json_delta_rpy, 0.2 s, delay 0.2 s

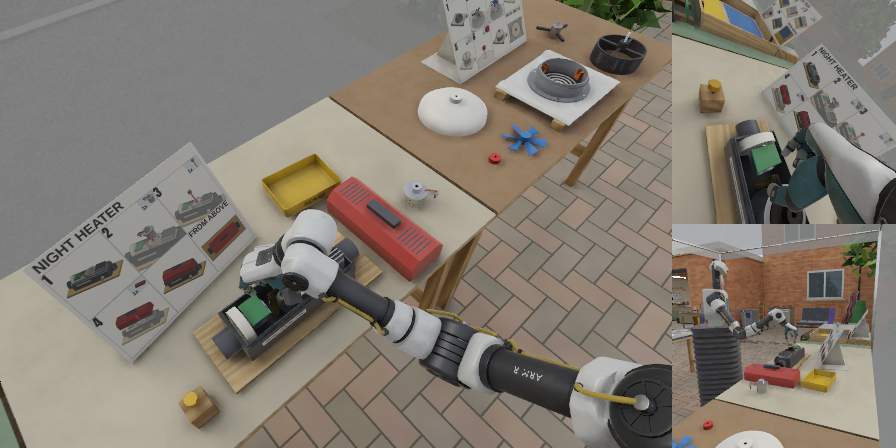R 582 -331 160, 0 1 -100, 98 20 0, 28, tips 15 17 124, 15 77 125, 6 44 74, -10 40 66, -22 39 60. Base. Camera 314 2 931, 19 -56 -80, -95 -31 -1

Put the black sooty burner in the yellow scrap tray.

{"arm": {"position": {"x": -6.1, "y": -17.7, "z": -14.1}, "rotation": {"roll": -0.3, "pitch": -0.1, "yaw": -2.8}, "grip": 0.23, "thumb": {"thumb_x": 0.0, "thumb_y": 5.9, "thumb_z": -1.0}, "index": {"index_x": 0.1, "index_y": -5.9, "index_z": -1.0}, "middle": {"middle_x": 0.1, "middle_y": -0.1, "middle_z": -1.2}, "ring": {"ring_x": 0.0, "ring_y": 0.0, "ring_z": -1.1}, "little": {"little_x": -0.2, "little_y": 0.0, "little_z": -1.1}}}
